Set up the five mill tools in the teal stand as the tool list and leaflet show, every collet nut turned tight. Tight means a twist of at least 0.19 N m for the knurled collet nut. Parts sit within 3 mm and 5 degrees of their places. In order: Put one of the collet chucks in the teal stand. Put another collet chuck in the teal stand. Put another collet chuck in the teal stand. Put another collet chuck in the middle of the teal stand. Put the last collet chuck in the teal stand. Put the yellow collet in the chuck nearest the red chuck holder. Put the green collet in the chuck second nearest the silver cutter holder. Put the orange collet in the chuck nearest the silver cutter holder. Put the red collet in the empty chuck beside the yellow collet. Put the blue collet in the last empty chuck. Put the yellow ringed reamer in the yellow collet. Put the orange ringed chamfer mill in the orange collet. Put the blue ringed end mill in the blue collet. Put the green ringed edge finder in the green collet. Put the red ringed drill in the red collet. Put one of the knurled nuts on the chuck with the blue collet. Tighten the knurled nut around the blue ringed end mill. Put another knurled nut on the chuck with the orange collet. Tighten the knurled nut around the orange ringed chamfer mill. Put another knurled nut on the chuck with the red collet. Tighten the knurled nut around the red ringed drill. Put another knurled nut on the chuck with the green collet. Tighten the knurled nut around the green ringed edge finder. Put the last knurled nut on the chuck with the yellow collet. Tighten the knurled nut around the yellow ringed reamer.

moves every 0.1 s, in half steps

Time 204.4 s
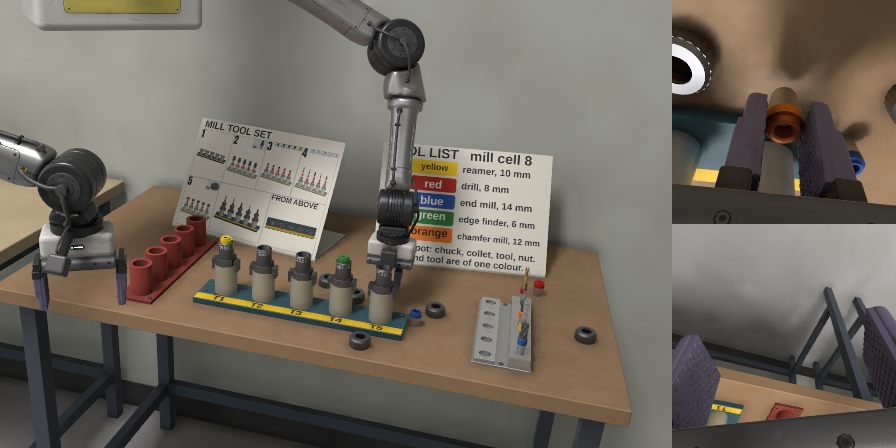C523 R414630474500600500404500473094e338555480 L536676586501600499597499476023e531555619

L499390498
L494380479
L488384456
L480406425e515454494
L477432411e509476464
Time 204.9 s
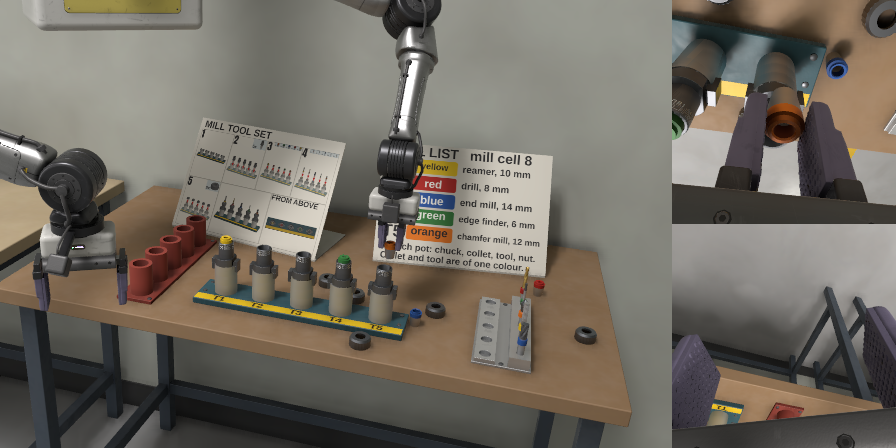C523 R415630474501600500404500473094e338555480 L534648578501600500597499476023e539537628

L479474427e502500454
L487510458500502500500
L494520487
L499508496
hold
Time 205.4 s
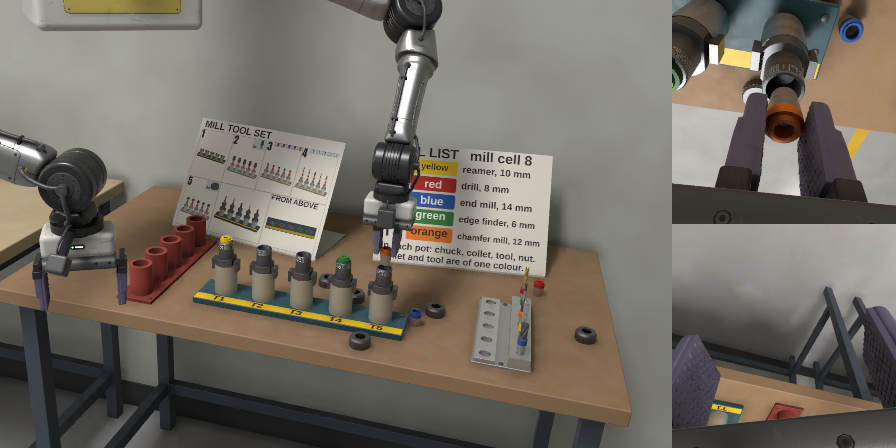C523 R415630474500600500404500473094e338555480 L531646568501600500597499475023e538538620

hold
L499512498
L499526498
L500532500
L500530500
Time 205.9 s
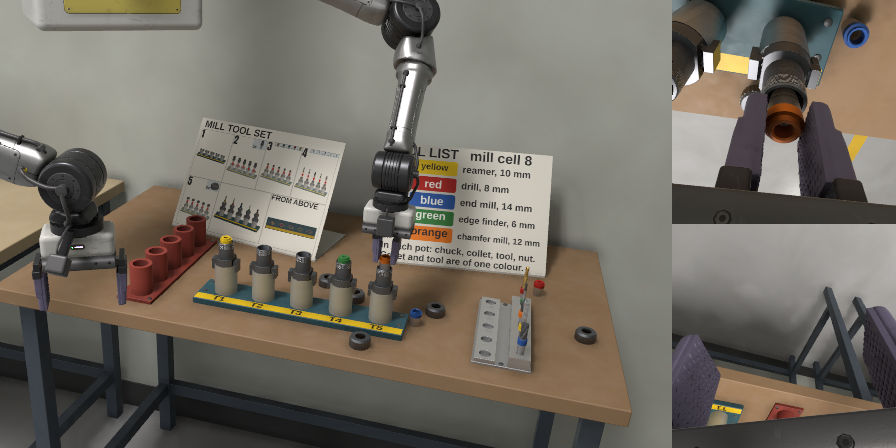C523 R415630474500600500404500473094e338555480 L531651567500600500597500475023e538541618

L500526500
L500520500
L500510500
hold
hold
L500500500
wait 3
L500500500500500500514
L500500500500500500511
hold
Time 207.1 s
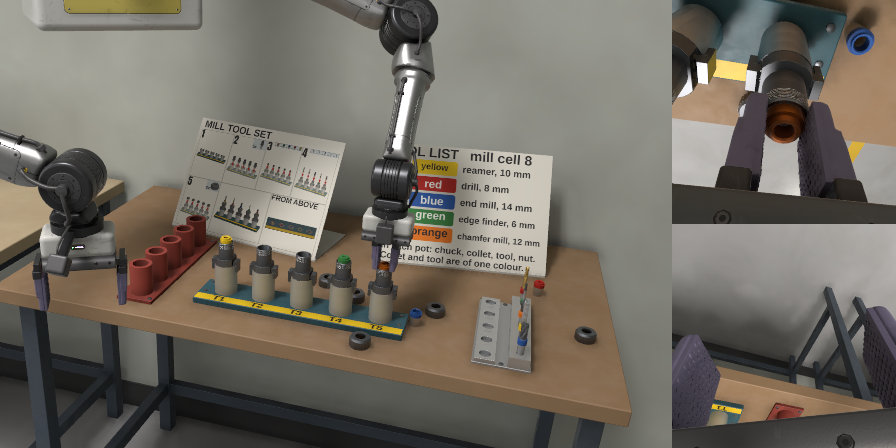C523 R415630474500600500404500473094e338555480 L531655567500600500597499475023e537543617

hold
hold
hold
hold
hold
L500484500
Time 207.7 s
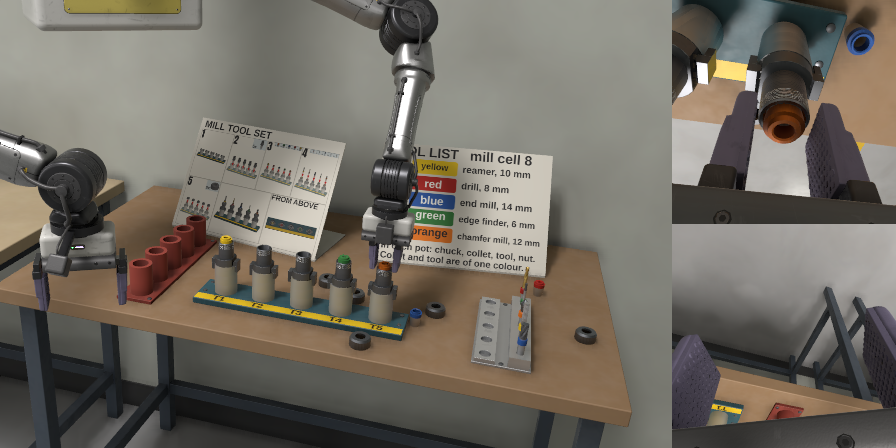C523 R415630474500600500404500473094e338555480 L531654567500600500597499475034e537543617

L502466499
L502444499
L500432500
L500438500
L500456500501500502500
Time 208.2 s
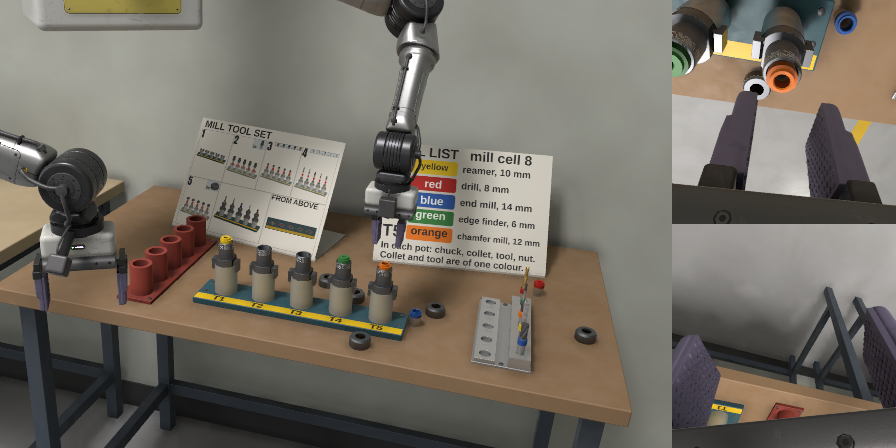C523 R415630474501600500404500473094e338555480 L531640567501600499597499475034e539535623

L498478501
L500492500
hold
hold
B502502499
B507507496
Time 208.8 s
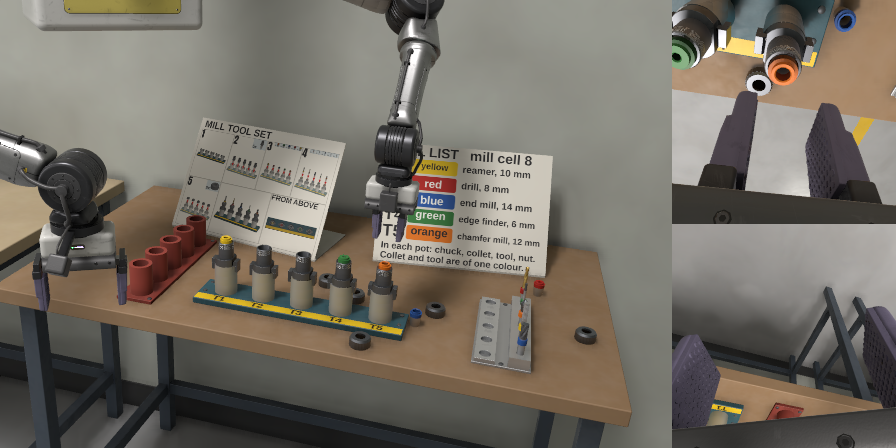C523 R415630474500600500404500473094e339555480 L531638567500600500597500475034e540534624

B515515491
B523524485
B530532480
B536538477
B541544474
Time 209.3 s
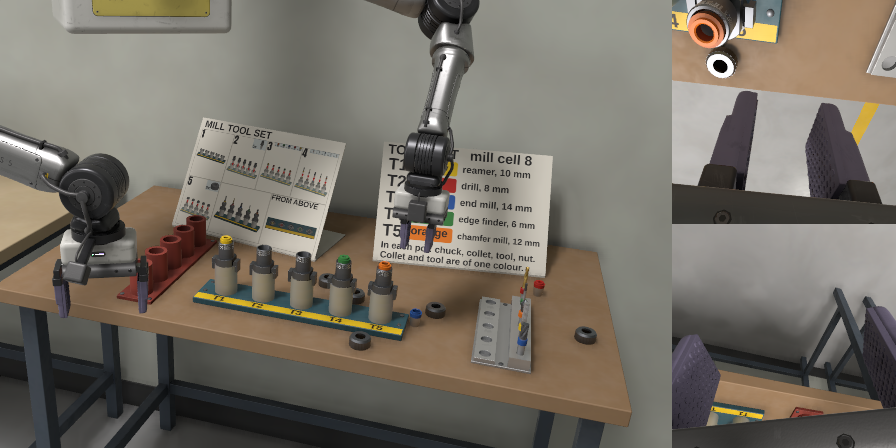C523 R423631470500600500403500478094e349555479 L544638557500600500595500470034e558534612

B543549471
B543552470
B543553470
B542553470
B539552471
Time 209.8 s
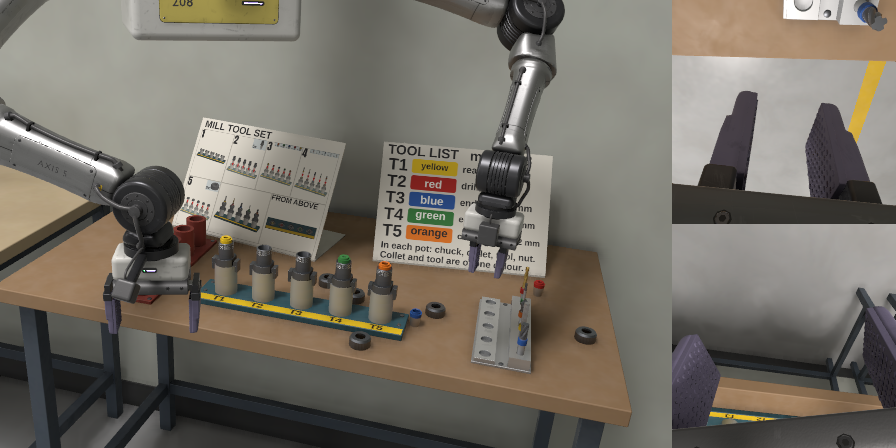C523 R446630459501600500401501489094e371555477 L576638532500600500591500459034e593534587

B534549473
B529543477
B524536481
B518528485
B512520490
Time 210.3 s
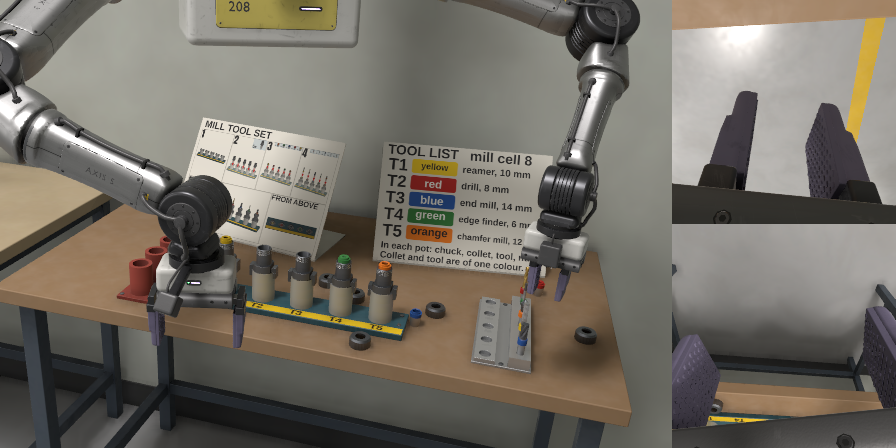C523 R461630453501600500400501497094e388555477 L596638515500600500588500452034e618534568

B506510495
hold
hold
hold
hold
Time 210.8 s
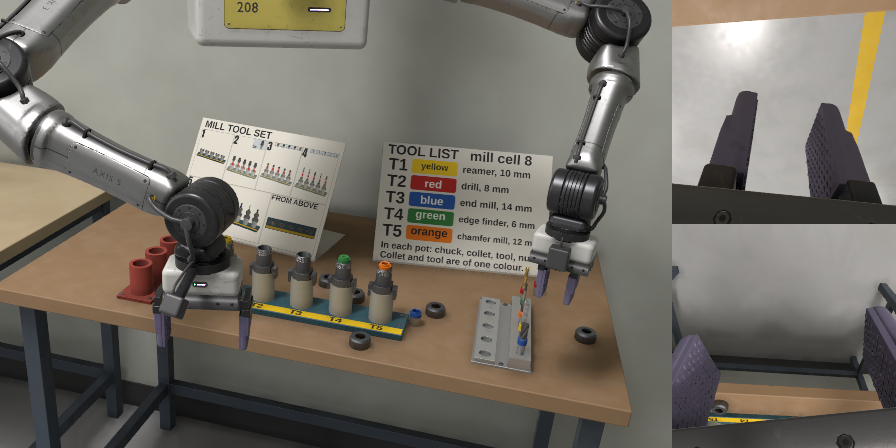C523 R462630452500600500400500498094e389555477 L598638513500600500587500451034e620534566

hold
hold
L506504522500498500512
L513510548500496500500
L524520583500494500500
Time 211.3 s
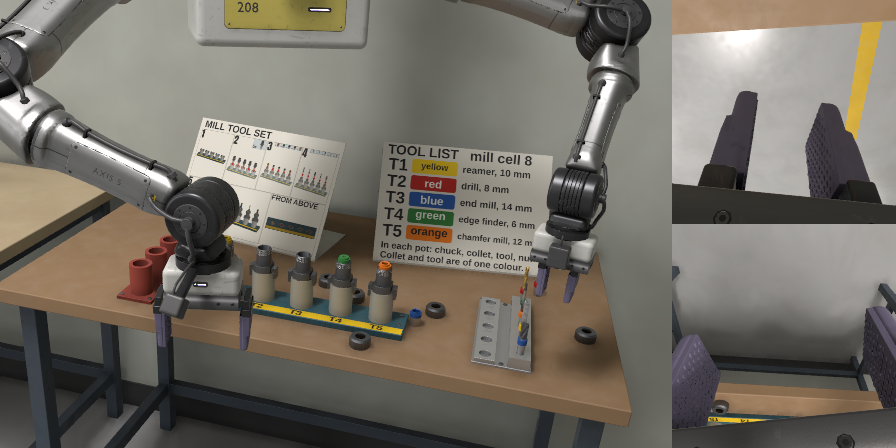C523 R462630452500600500400500498094e390555477 L600639518500600500588500452034e621534570

L529524605500492500500
L533526619500492500500
L534528621500492500500
L534528621500492500500
L534526621500492500500
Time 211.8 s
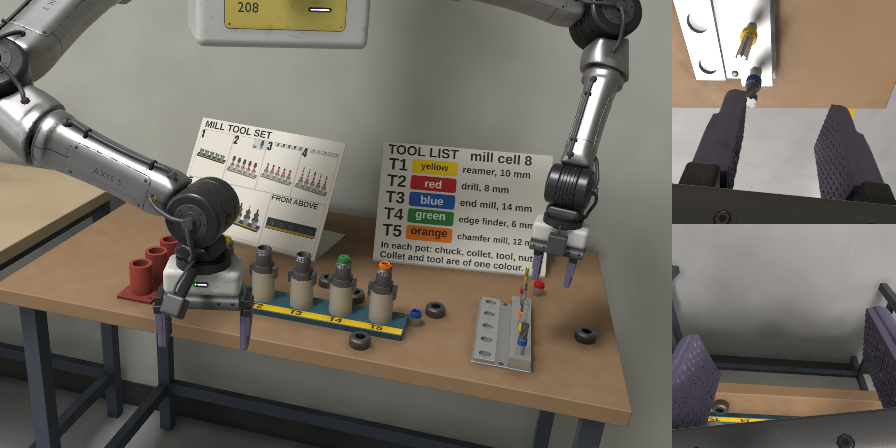C523 R462630452500600500400500498094e390555477 L608646547500600500591500459046e623531588

L534526621500490500500
L534528621500490500500
L534528621500492500500
L535528623500492500500
L535526623500492500500
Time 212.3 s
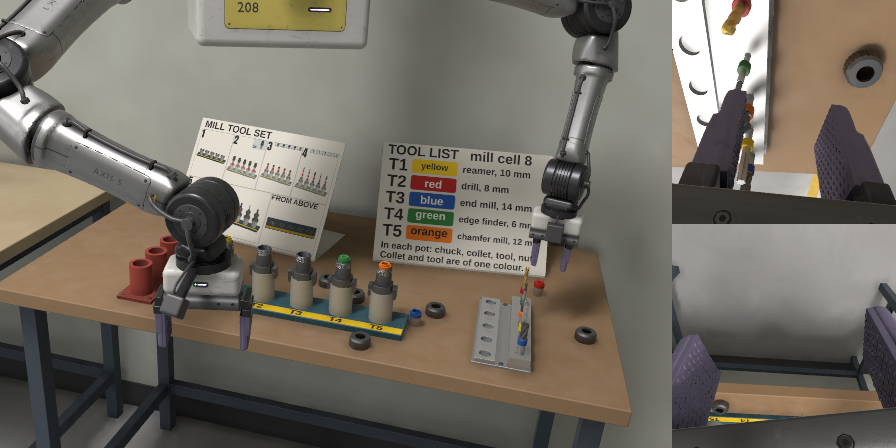C523 R462630452500600500400500498094e390555477 L617653579500600499594500466046e623528600

L533526617500492500500
L526520595502492499500
L521516573502494499500
L516514557500496500500
L516516557500496500500
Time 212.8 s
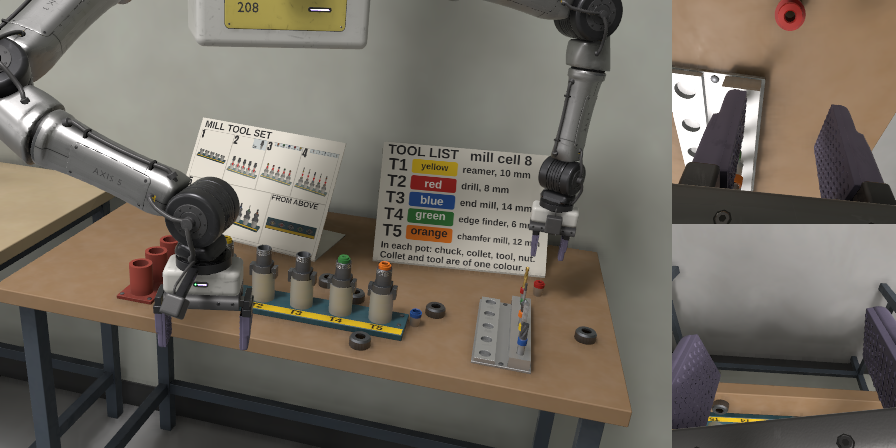C523 R462630452500600500400500498094e390555477 L623659602500600500596500472046e621531606

L515530556500496500500
L514546554500496500500
L511556549500496500500
L509554532
L504550511
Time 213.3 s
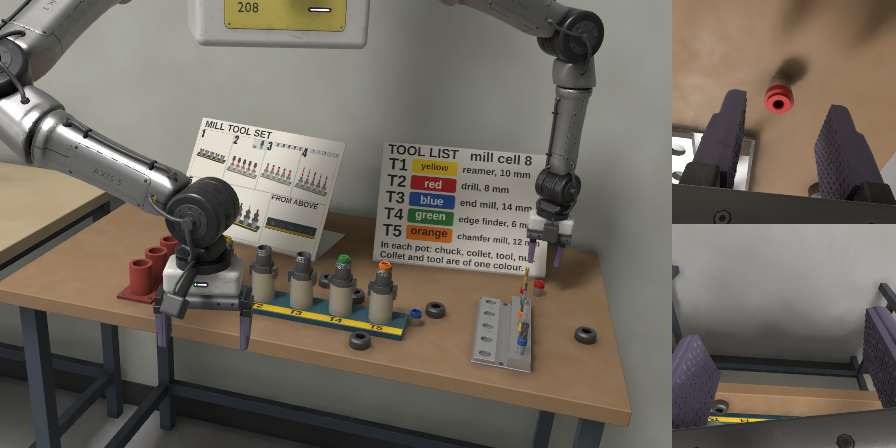C523 R462630452500600500400500498094e390555477 L627670615500600500597500475046e616543611

L500532500
hold
hold
hold
L498506488
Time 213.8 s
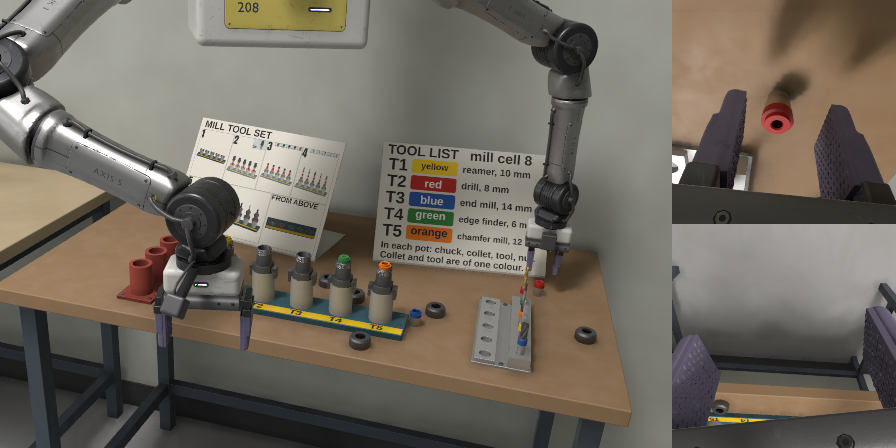C523 R462630452500600500400500498094e390555477 L627674615500600500597500475046e615547611

L495512475
L493520472
L494524481502500499500
L495526491
L500524496
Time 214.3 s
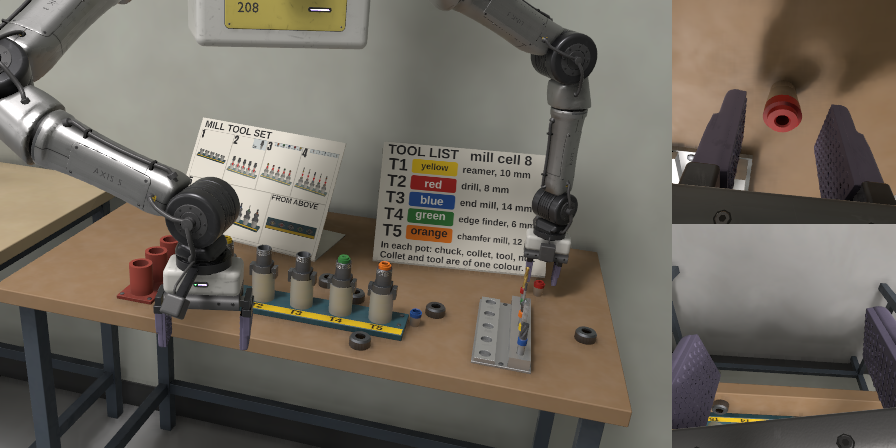C523 R462630452500600500400500498094e390555477 L625679610500600500597500475046e614552606

L500514500
L500506500
hold
L500500500500500500468
hold
hold
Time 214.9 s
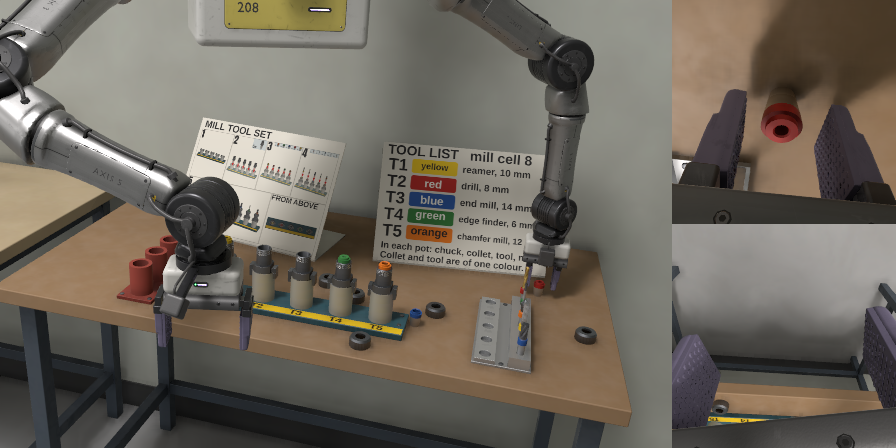C523 R462630452500600500400500498094e390555477 L626681610500600500597500475046e613554605

hold
hold
hold
hold
hold
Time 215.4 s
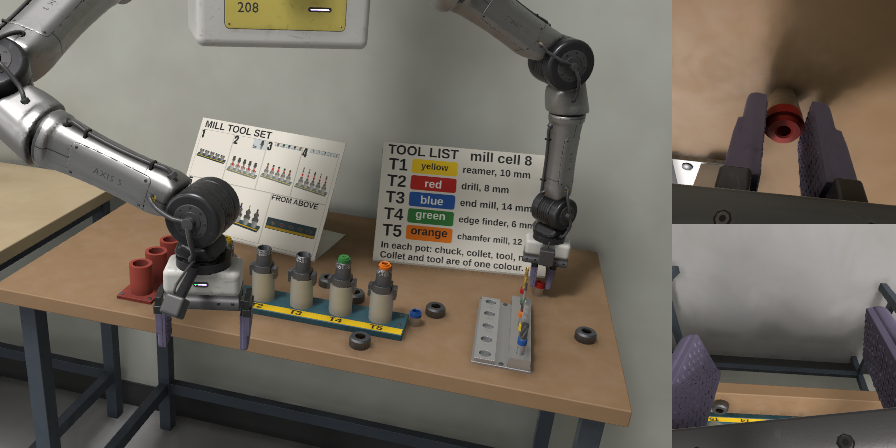C523 R462630452500600500400500498094e390555477 L626681610500600500597500475023e613554605

hold
hold
L493480499
L480460497
L445456492
L406466484e508464530
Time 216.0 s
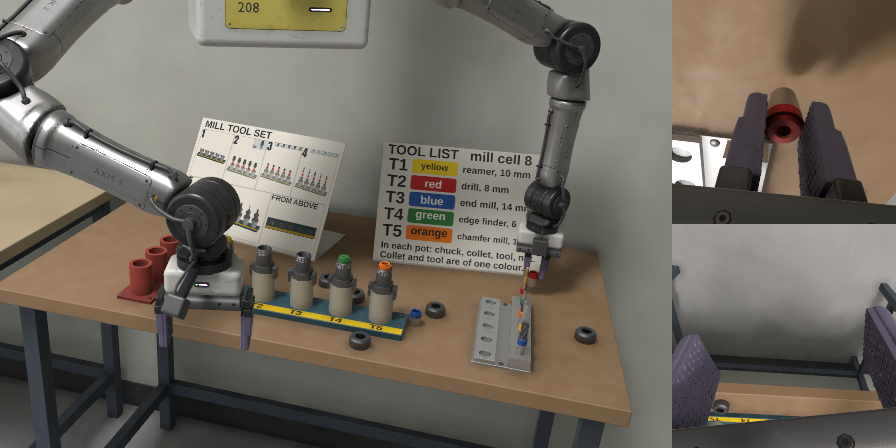C523 R462630452501600500400501498094e390555477 L618674609501600501597500475023e615547609

L381474480e502480524
L381474475e499488519
L380472478
L378472479
L376474480
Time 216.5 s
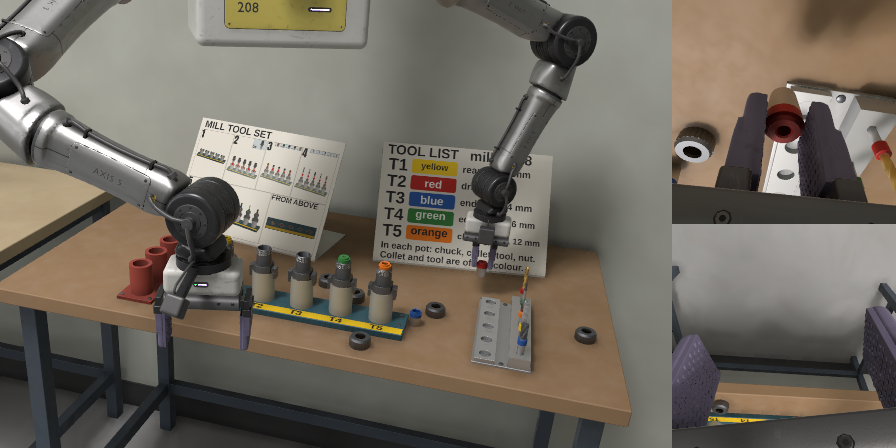C523 R462630452500600500400500498094e390555477 L589667604501600500597499475023e615544614

L378474479
L378474479
L378474479
L376474480
L378474479
